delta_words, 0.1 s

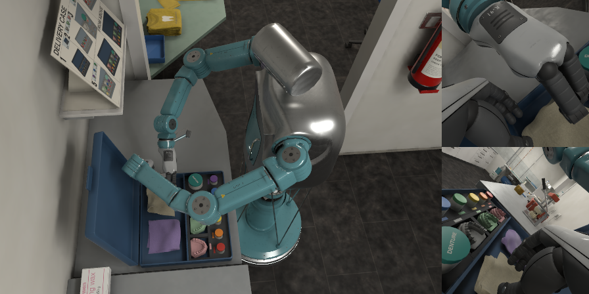R -139 1371 720, -3 97 -25, 10 -24 -96, 30, tips 15 24 124, 21 69 126, 4 70 125. L -216 1371 713, 7 97 -24, 7 -24 -97, 31, tips 15 -24 124, 21 -70 125, 4 -69 125. Base. Camera 1454, 3 84 54, 100 -4 0

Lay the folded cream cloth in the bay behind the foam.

R right 1 up 10 away 2 tipaway 0 open 1t500500500i500500500m501500500 L left 1 up 10 away 1 open 1t500500500i501500500m500500500 B500500500
